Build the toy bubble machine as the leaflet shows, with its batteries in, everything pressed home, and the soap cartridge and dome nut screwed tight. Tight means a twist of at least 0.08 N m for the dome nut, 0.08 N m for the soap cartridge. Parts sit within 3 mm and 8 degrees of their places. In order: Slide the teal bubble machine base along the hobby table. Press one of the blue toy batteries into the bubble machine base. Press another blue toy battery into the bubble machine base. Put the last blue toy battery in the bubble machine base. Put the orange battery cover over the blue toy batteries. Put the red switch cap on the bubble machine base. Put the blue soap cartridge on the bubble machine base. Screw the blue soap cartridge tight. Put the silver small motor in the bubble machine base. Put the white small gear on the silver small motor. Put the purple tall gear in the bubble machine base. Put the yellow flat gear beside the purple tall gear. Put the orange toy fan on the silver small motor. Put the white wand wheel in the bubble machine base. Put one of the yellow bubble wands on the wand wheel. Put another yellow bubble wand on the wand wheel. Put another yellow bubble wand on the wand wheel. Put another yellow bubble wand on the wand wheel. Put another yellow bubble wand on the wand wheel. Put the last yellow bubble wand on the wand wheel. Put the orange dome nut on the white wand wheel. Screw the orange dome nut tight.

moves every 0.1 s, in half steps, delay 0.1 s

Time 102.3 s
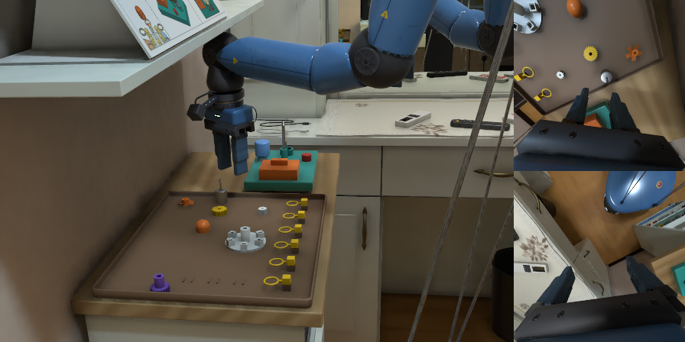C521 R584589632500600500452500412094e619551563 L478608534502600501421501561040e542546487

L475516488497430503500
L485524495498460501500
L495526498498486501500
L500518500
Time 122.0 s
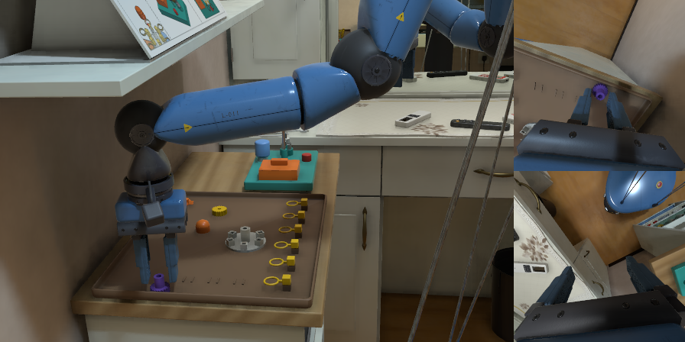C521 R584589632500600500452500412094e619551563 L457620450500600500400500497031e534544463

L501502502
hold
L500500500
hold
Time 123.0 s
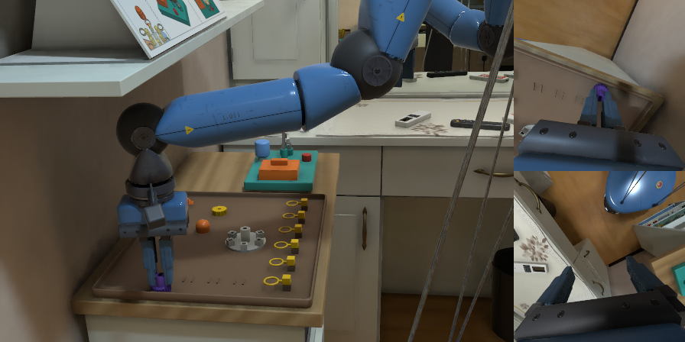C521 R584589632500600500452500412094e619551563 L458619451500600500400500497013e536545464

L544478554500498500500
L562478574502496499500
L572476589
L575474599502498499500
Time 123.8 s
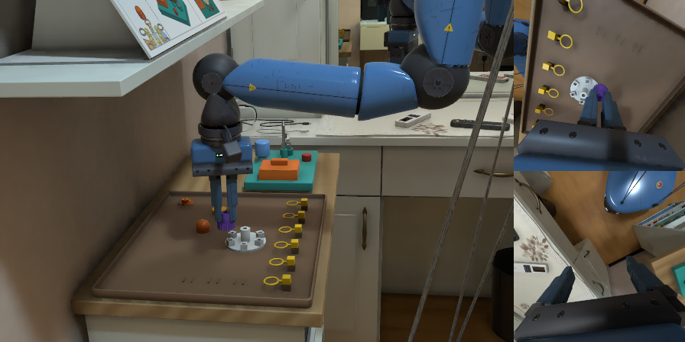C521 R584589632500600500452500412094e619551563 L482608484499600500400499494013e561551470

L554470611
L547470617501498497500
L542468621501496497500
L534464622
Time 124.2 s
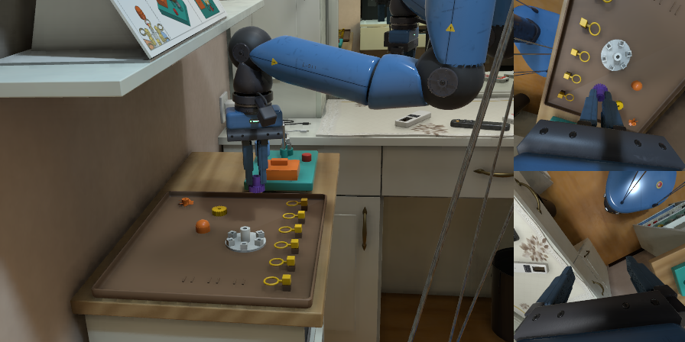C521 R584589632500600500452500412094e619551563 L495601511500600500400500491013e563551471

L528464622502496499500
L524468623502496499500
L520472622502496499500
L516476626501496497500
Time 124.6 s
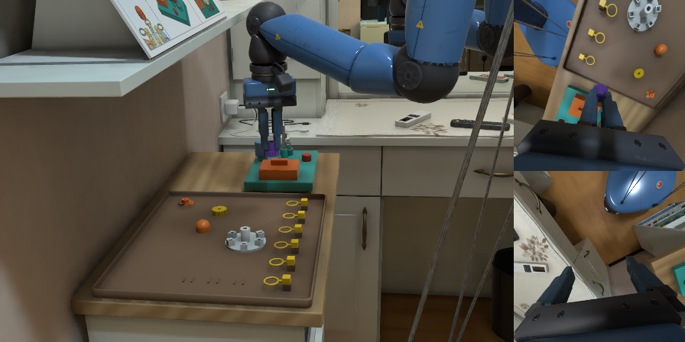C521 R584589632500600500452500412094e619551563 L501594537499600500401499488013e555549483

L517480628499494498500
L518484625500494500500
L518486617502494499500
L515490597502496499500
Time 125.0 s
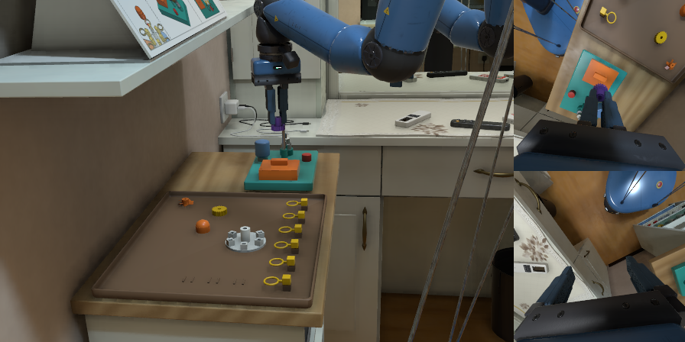C521 R584589632500600500452500412094e619551563 L505590564500600499401500484013e548543501

L511496574502496499500
L507506544
L503510520
L501508508
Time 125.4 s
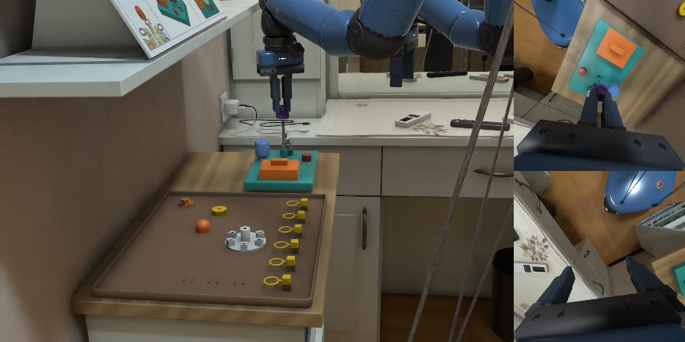C521 R584589632500600500452500412094e619551563 L507590578501600500402501482013e546539508

hold
hold
hold
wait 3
L499504498498500501500
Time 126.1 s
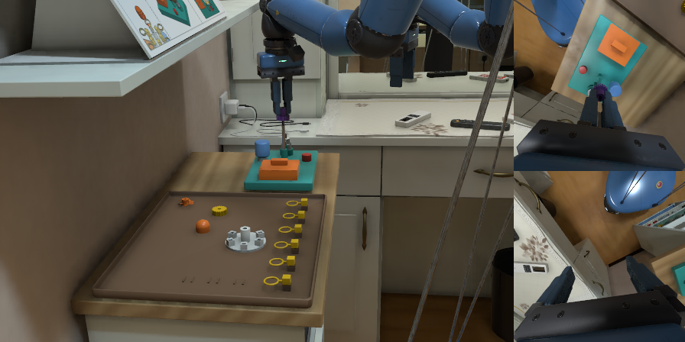C521 R584589632500600500452500412094e619551563 L507591579501600500402501482013e546539509

L499506498
L499508498
L499508498
hold
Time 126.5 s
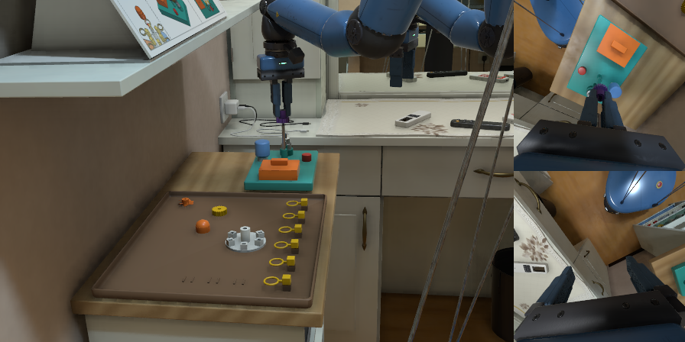C521 R584589632500600500452500412094e619551563 L507593578500600499402500482013e546539509

hold
hold
L501514497
L501530497
L499538498
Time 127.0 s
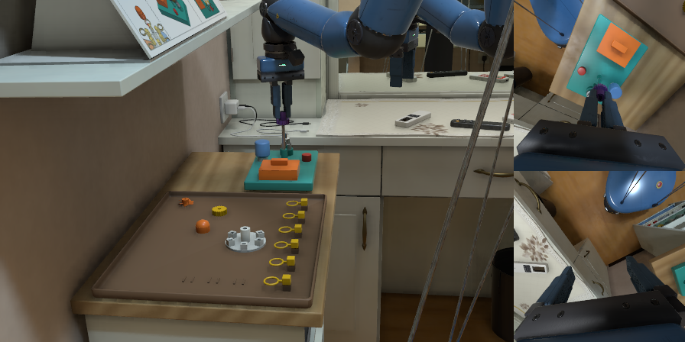C521 R584589632500600500452500412094e619551563 L507594578500600500402500482013e546539508

L499546498
L499542498
L501538497
L501530497
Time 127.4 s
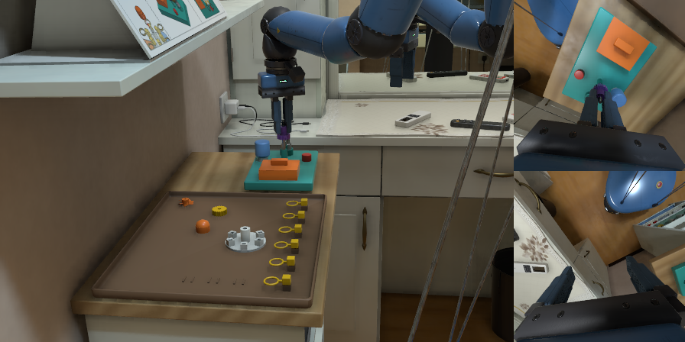C521 R584589632500600500452500412094e619551563 L507604578501600499402500482013e546539509

L501520497
L499514498
L499514498
hold
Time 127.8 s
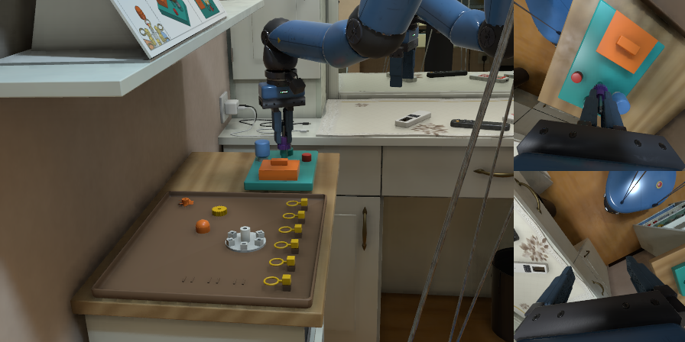C521 R584589632500600500452500412094e619551563 L507608578500600500402500482013e545538509

hold
hold
L499502498
L499498498500500500514
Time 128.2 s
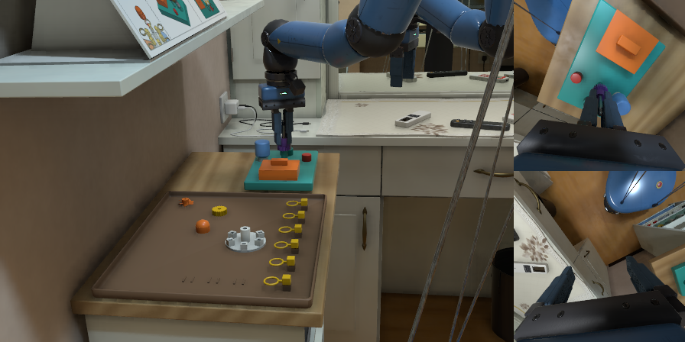C521 R584589632500600500452500412094e619551563 L507608578500600500402500482013e545538509

L499498498500500500507
hold
hold
hold
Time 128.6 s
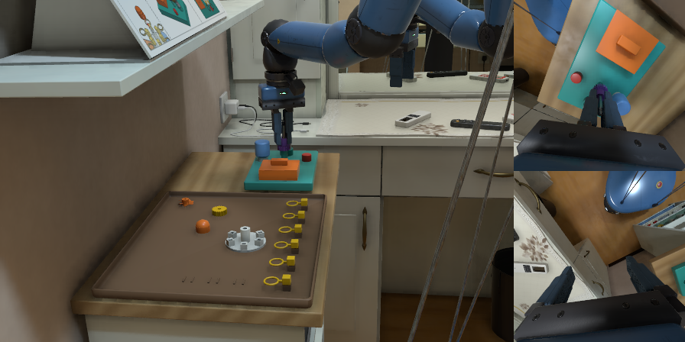C521 R584589632500600500452500412094e619551563 L507608578500600500402500482017e545538509

hold
hold
hold
hold
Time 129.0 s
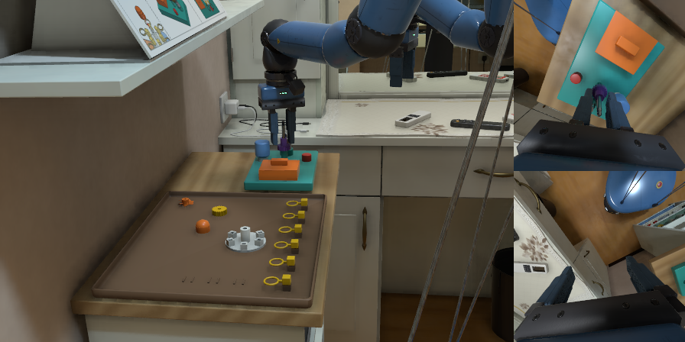C521 R584589632500600500452500412094e619551563 L507608578500600499402500482021e545538509

hold
L502496499
L500484500
L499470498500500500521
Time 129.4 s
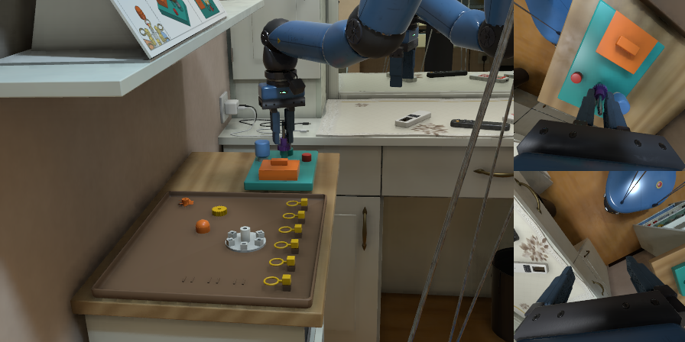C521 R584589632500600500452500412094e619551563 L507607578500600499402500482020e545538509

L501460491
L503458480500504500500
L503472459500508500500
L502494438500510500500
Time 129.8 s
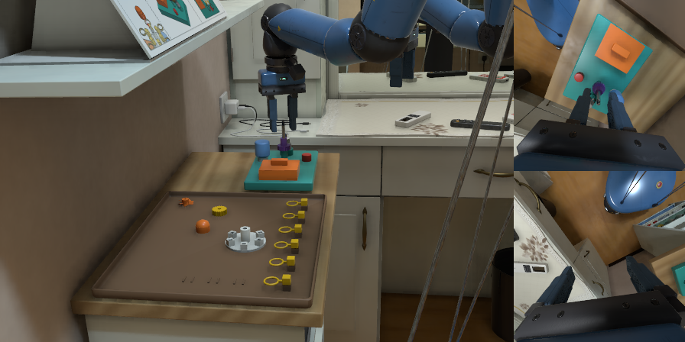C521 R584589632500600500452500412094e619551563 L507599573500600500401500485041e547541504

L492514416500512500500
L478524402500514500500
L464528396500516500500
L450528399500514500500
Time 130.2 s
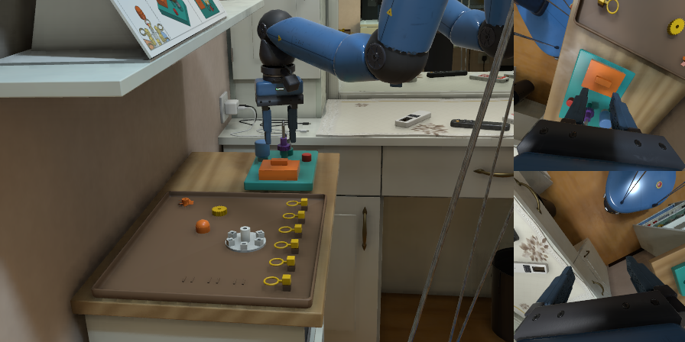C521 R584589632500600500452500412094e619551563 L503603553500600500400500495041e552547489

L437526404498512501500
L428526409498514501500
L423530414498514501500
L425536420498514501500
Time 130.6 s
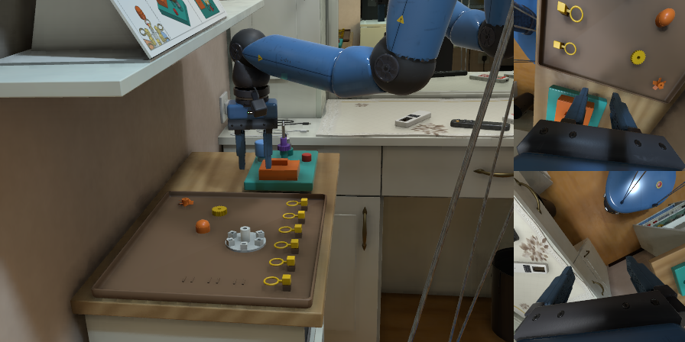C521 R584589632500600500452500412094e619551563 L490608535500600500400500504041e551548484

L431538431500512500500
L442536444501510502500
L458530464499508503500
L474524480
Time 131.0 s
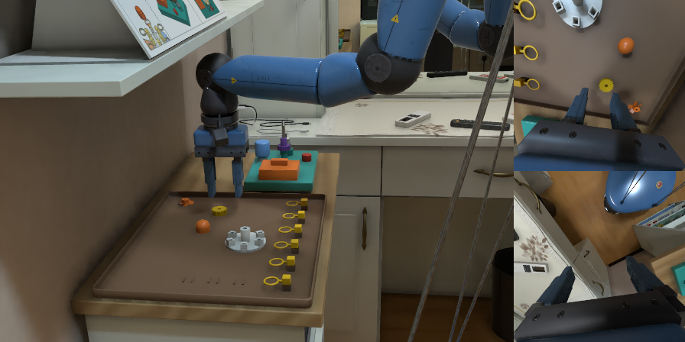C521 R584589632500600500452500412094e619551563 L476616521500600501401500513041e546547481

L488512491
hold
hold
hold
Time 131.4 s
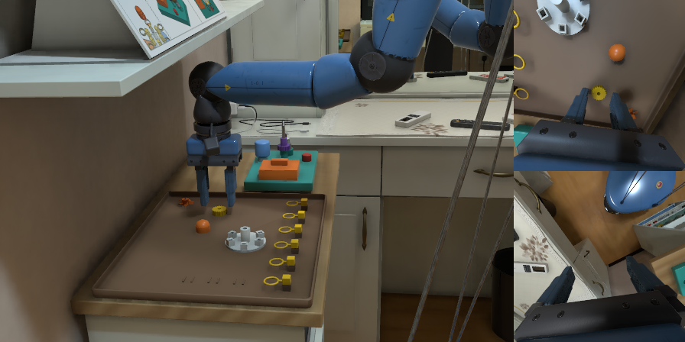C521 R584589632500600500452500412094e619551563 L474619519500600500401500514041e543547482

hold
L500508500
L500516500
L500520500
L502518499500502500460
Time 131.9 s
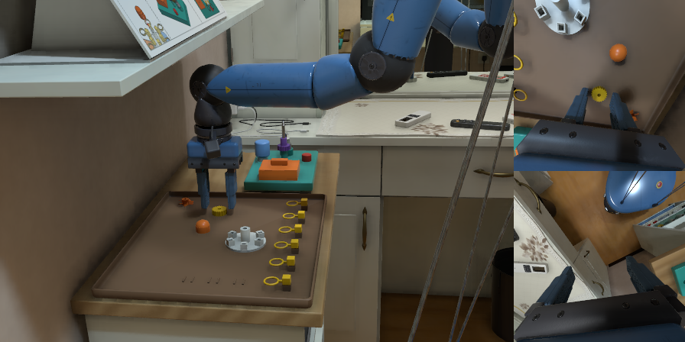C521 R584589632500600500452500412094e619551563 L474621519500600500401500514041e543547482

L502512499
hold
hold
hold
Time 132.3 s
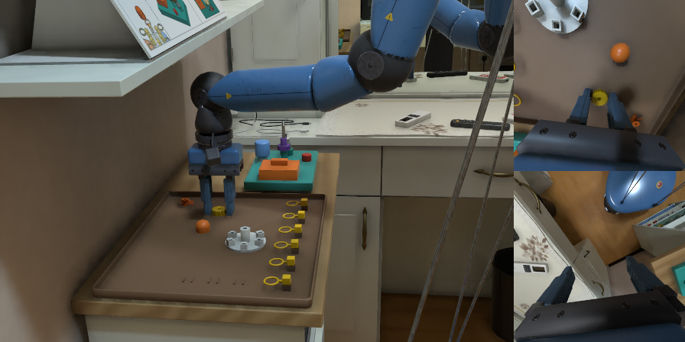C521 R584589632500600500452500412094e619551563 L474623519500600500401500515027e543547482

hold
L500498500
L504488501
L514478504502498499500
L534476513
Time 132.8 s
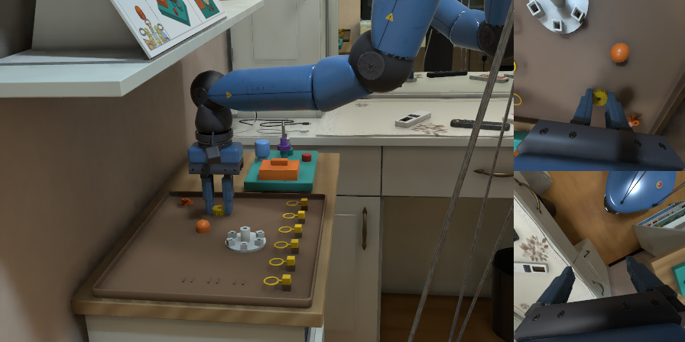C521 R584589632500600500452500412094e619551563 L474622519500600500401500515026e543547482

L554474528502498499500
L570466550504498499500
L577456568506498498500
L571448583508498499500
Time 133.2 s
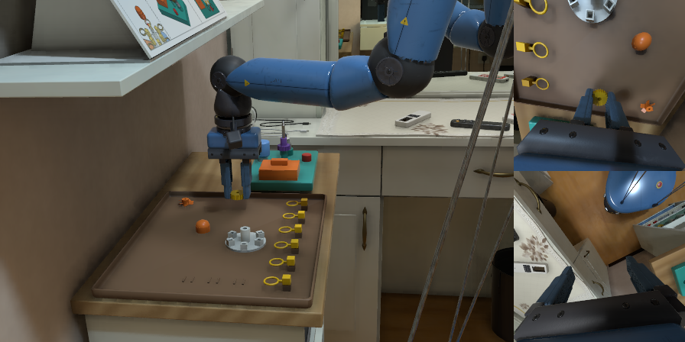C521 R584589632500600500452500412094e619551563 L487615527500600502401500513026e553549480

L560442591510500499500
L551436597511500496500
L542432602511498496500
L534434603510498499500
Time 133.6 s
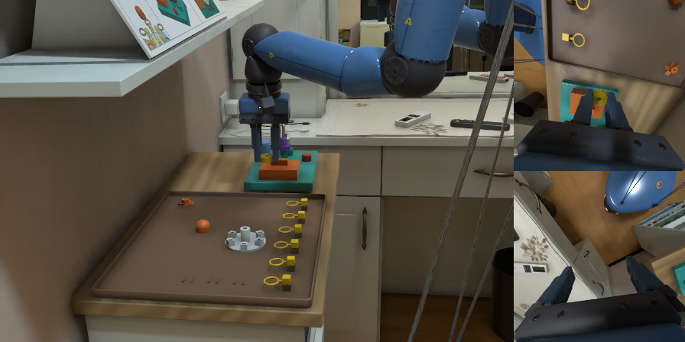C521 R584589632500600500452500412094e619551563 L500601547501600509401500512026e554549485

L529440602510500499500
L524446600508498497500
L521454596
L515474586500498500500
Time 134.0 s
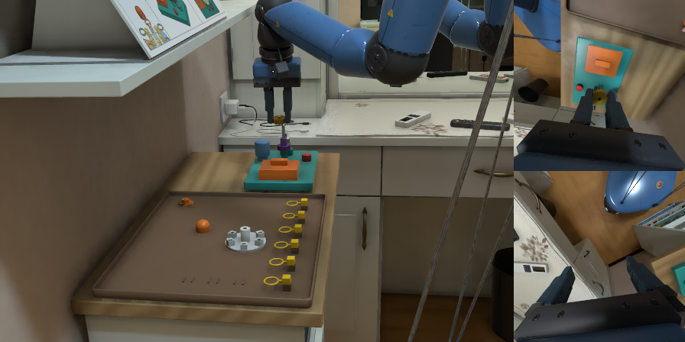C521 R584589632500600500452500412094e619551563 L506590567501599515401500511026e550546494

L509500569496496501500
L506534547492494501500
L503558527487494500500
L499570509485494501500
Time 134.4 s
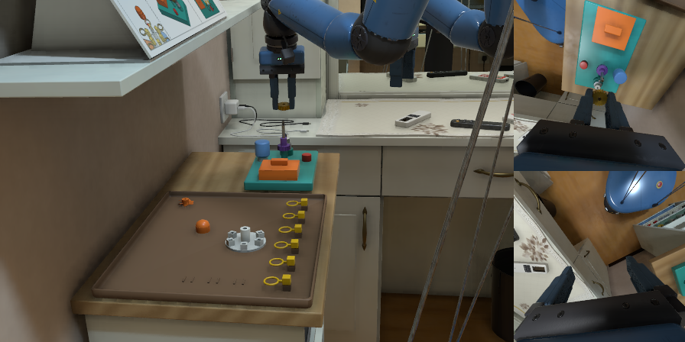C521 R584589632500600500452500412094e619551563 L508592583501600510400500507026e546539508

L497572499485496501500
L499556496490498501500
L499536498
L501518497
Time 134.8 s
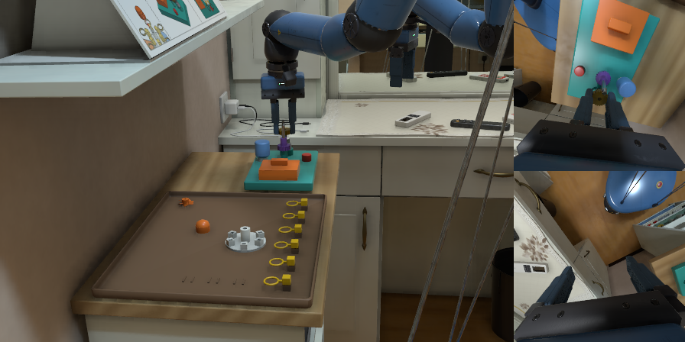C521 R584589632500600500452500412094e619551563 L508605583500600501400500504026e545536513

L501504497500500500500
hold
hold
hold
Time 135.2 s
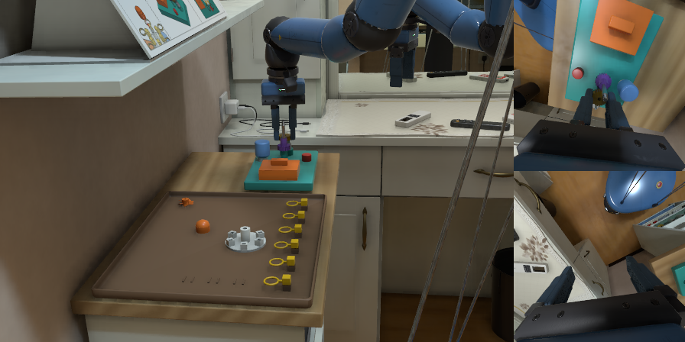C521 R584589632500600500452500412094e619551563 L508607583500600500400500504026e545536513

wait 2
L501502504
L502506506
L501510504
L501512502
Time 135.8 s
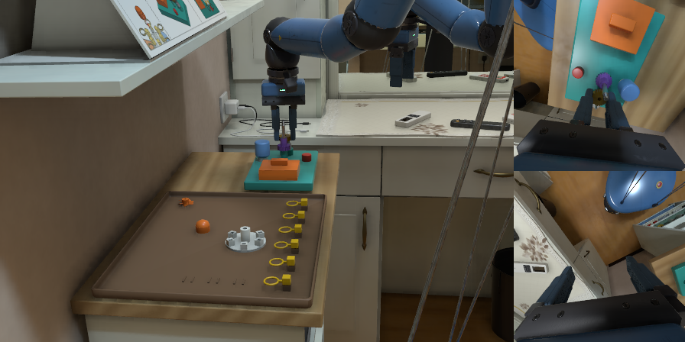C521 R584589632500600500452500412094e619551563 L508608584500600500400500504026e545536514

hold
hold
hold
hold
L502504499
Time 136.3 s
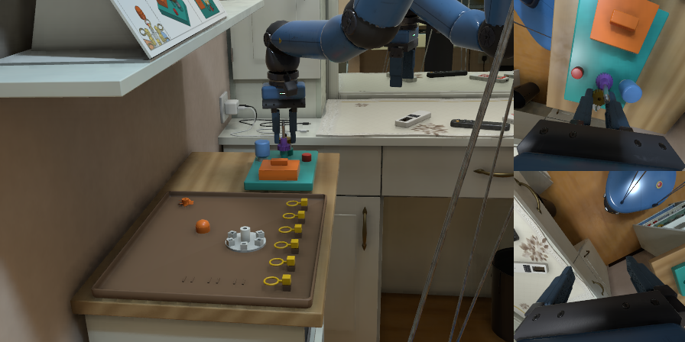C521 R584589632500600500452500412094e619551563 L508610584500600500400500504026e544535514

L502508499
L501510502
L501510502
hold
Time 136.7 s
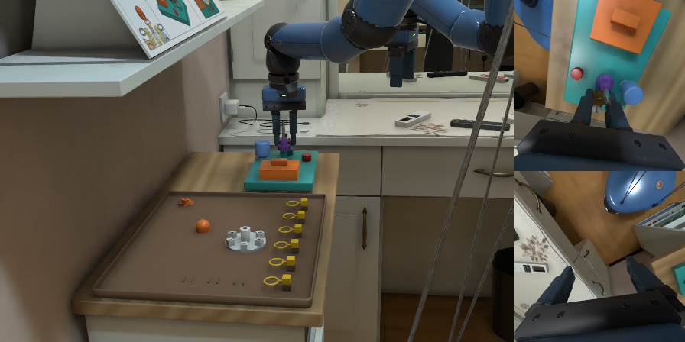C521 R584589632500600500452500412094e619551563 L508611584500600500400500504026e544535514

hold
hold
L501502502
L501498502500500500515
L501498502500500500505
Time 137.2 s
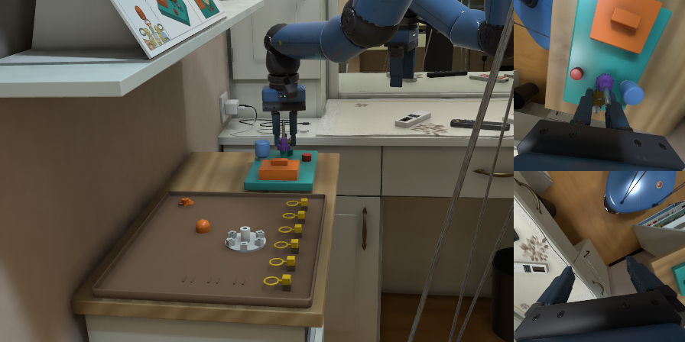C521 R584589632500600500452500412094e619551563 L508611584500600500400500504026e544535515

hold
hold
hold
hold
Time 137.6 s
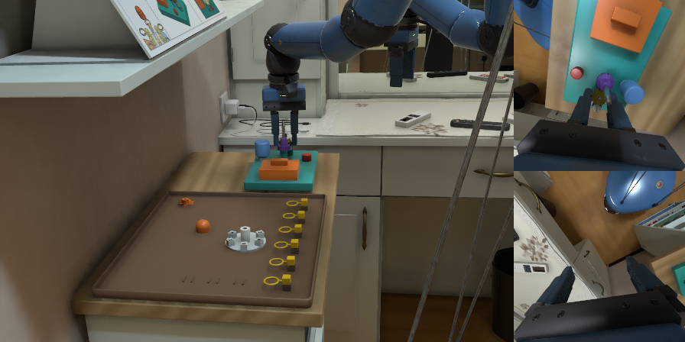C521 R584589632500600500452500412094e619551563 L509611584500600500400500504031e544535515

L499496498
L499480498
L502462499
L505438502502500499503
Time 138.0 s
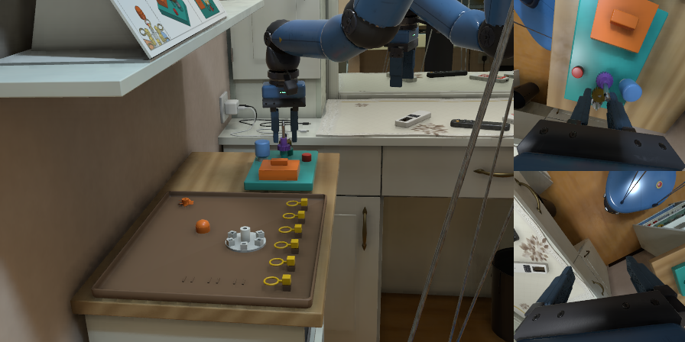C521 R584589632500600500452500412094e619551563 L508607584500600500400500504031e545536514

L507422502504500499500
L506424500504500501500
L505440490506500500500
L501466472506500500503
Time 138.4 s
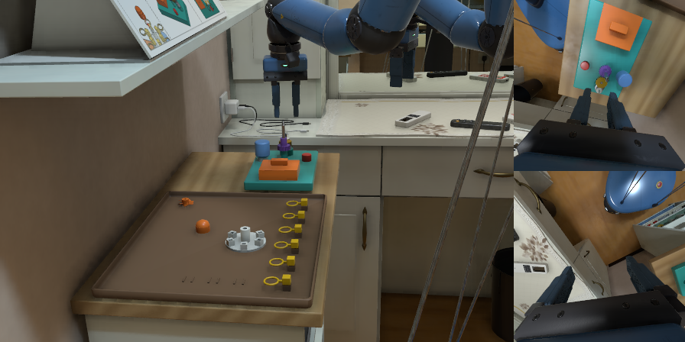C521 R584589632500600500452500412094e619551563 L510592584500600503400500504034e546537512

L495494449504500499495
L486518424
L478534406500496500500
L467546395498492501505
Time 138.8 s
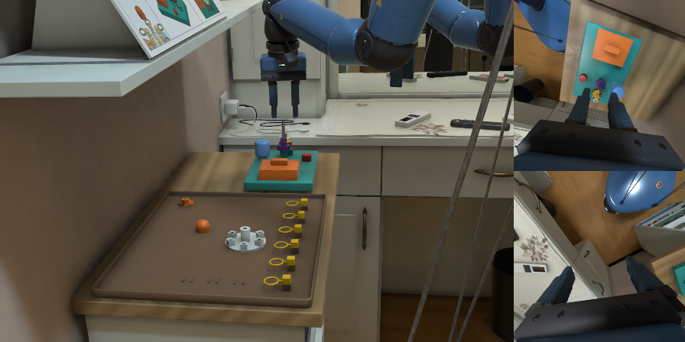C521 R584589632500600500452500412094e619551563 L507594568500600506400500503030e550544498

L457552390496488499500
L448554393494478500500
L438552403494468500500
L423548413496456499500
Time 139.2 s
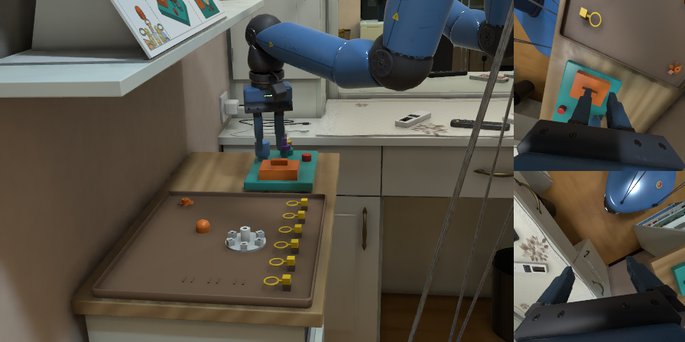C521 R584589632500600500452500412094e619551563 L496605545500600503401501487030e551548486

L406544425496442499500
L393536442496428501500
L386528459496418501500
L391522479498420501500
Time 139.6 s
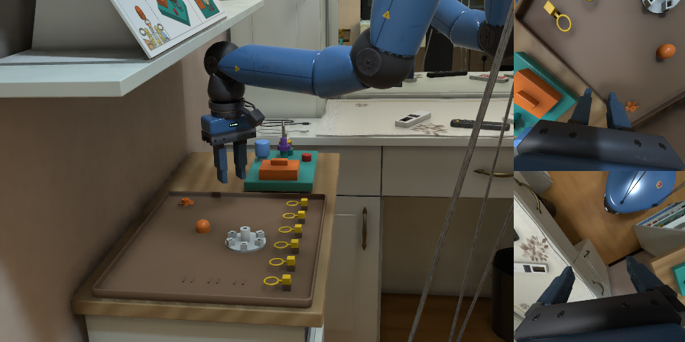C521 R584589632500600500452500412094e619551563 L477613533500600501416501446030e544546486

L406516491500430500500
L434512498500448500500
L459508504499466503500
L480504505499484503500
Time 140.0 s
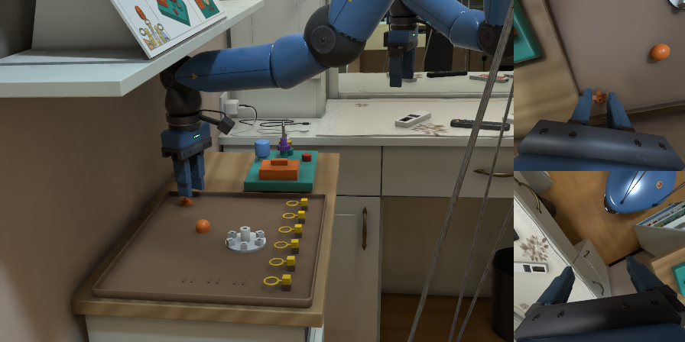C521 R584589632500600500452500412094e619551563 L459617530501600500449501414030e527538492

hold
hold
hold
hold
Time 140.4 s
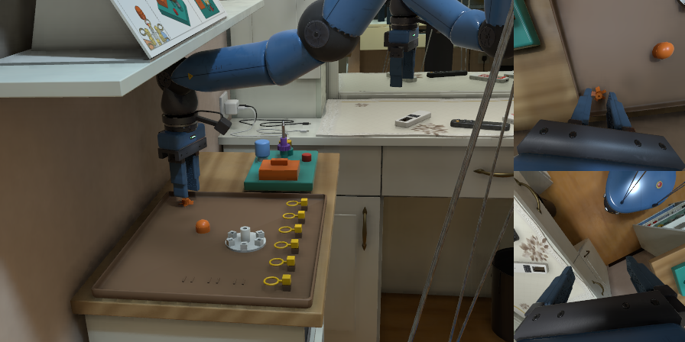C521 R584589632500600500452500412094e619551563 L457617531500600500453500412030e524536493

hold
hold
L500498500500498500500
hold
hold
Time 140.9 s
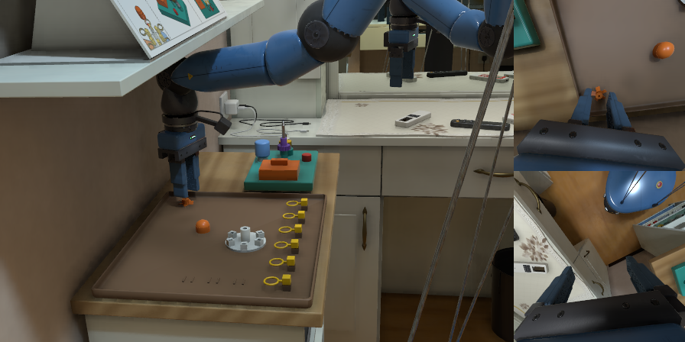C521 R584589632500600500452500412094e619551563 L457617531500600500453500412030e524536493

hold
L499508503
L499516503
L500520500
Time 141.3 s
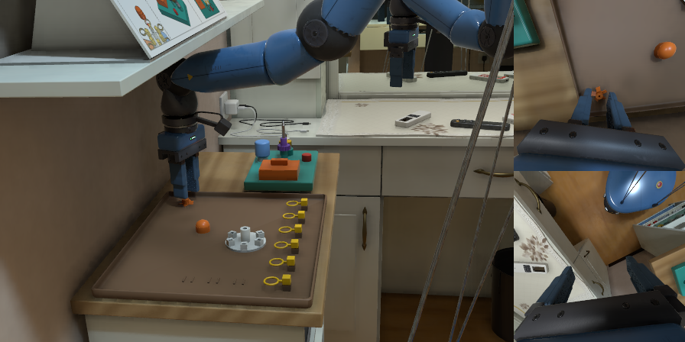C521 R584589632500600500452500412094e619551563 L457619531500600500453500412030e523535494

L499518498500500500471
L499510498
hold
hold
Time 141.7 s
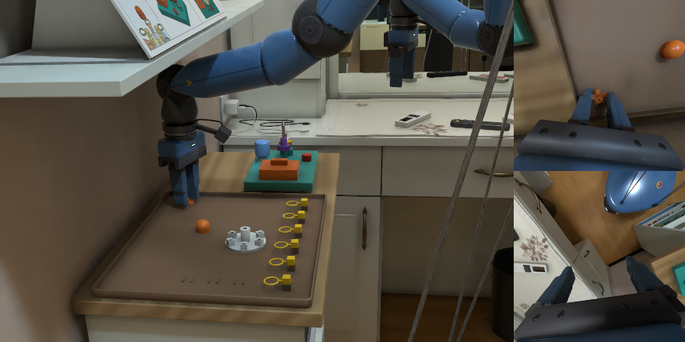C521 R584589632500600500452500412094e619551563 L457622531500600500453500412027e522534494

hold
hold
L503498501
L505490502
